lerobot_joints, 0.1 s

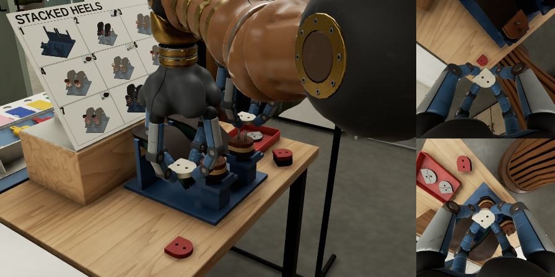R joints 13 -17 -5 109 -2 -92 -92, 408 -275 171, 0 0 -100, 10 99 0, 41, tips 0 -31 179, 30 0 179, 0 30 179, -31 0 179. L joints -42 -5 3 99 0 -94 124, 408 -19 174, 0 0 -100, -9 -100 0, 42, tips 0 31 179, 30 0 179, 0 -31 179, -31 0 178. Torso joints 801. Camera 59 504 529, 45 -78 -44, -87 -49 -1
{"right_j1.pos": 12.7, "right_j2.pos": -16.7, "right_j3.pos": -5.0, "right_j4.pos": 109.1, "right_j5.pos": -1.6, "right_j6.pos": -92.1, "right_j7.pos": -92.0, "right_grip.pos": 21, "right_thumb_x.pos": 0.0, "right_thumb_y.pos": -31.1, "right_thumb_z.pos": 178.8, "right_index_x.pos": 30.1, "right_index_y.pos": -0.2, "right_index_z.pos": 178.8, "right_middle_x.pos": -0.2, "right_middle_y.pos": 29.8, "right_middle_z.pos": 178.8, "right_ring_x.pos": -31.1, "right_ring_y.pos": 0.0, "right_ring_z.pos": 178.9, "left_j1.pos": -41.9, "left_j2.pos": -5.0, "left_j3.pos": 3.0, "left_j4.pos": 99.0, "left_j5.pos": 0.3, "left_j6.pos": -94.0, "left_j7.pos": 123.6, "left_grip.pos": 21, "left_thumb_x.pos": 0.0, "left_thumb_y.pos": 30.8, "left_thumb_z.pos": 178.5, "left_index_x.pos": 30.2, "left_index_y.pos": -0.1, "left_index_z.pos": 179.1, "left_middle_x.pos": 0.1, "left_middle_y.pos": -30.6, "left_middle_z.pos": 179.2, "left_ring_x.pos": -30.8, "left_ring_y.pos": -0.1, "left_ring_z.pos": 178.5, "t1.pos": 801.3}

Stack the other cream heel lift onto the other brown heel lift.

{"right_j1.pos": 12.4, "right_j2.pos": -16.5, "right_j3.pos": -5.4, "right_j4.pos": 107.3, "right_j5.pos": -1.4, "right_j6.pos": -90.6, "right_j7.pos": -91.3, "right_grip.pos": 14, "right_thumb_x.pos": 0.0, "right_thumb_y.pos": -20.2, "right_thumb_z.pos": 173.9, "right_index_x.pos": 20.1, "right_index_y.pos": -0.6, "right_index_z.pos": 174.7, "right_middle_x.pos": -2.0, "right_middle_y.pos": 12.9, "right_middle_z.pos": 170.8, "right_ring_x.pos": -17.6, "right_ring_y.pos": 0.3, "right_ring_z.pos": 173.1, "left_j1.pos": -41.9, "left_j2.pos": -5.1, "left_j3.pos": 3.0, "left_j4.pos": 99.0, "left_j5.pos": 0.3, "left_j6.pos": -94.0, "left_j7.pos": 123.7, "left_grip.pos": 14, "left_thumb_x.pos": 0.0, "left_thumb_y.pos": 21.7, "left_thumb_z.pos": 174.4, "left_index_x.pos": 15.9, "left_index_y.pos": -0.2, "left_index_z.pos": 172.8, "left_middle_x.pos": 1.1, "left_middle_y.pos": -16.6, "left_middle_z.pos": 172.2, "left_ring_x.pos": -18.8, "left_ring_y.pos": -0.1, "left_ring_z.pos": 173.5, "t1.pos": 801.3}
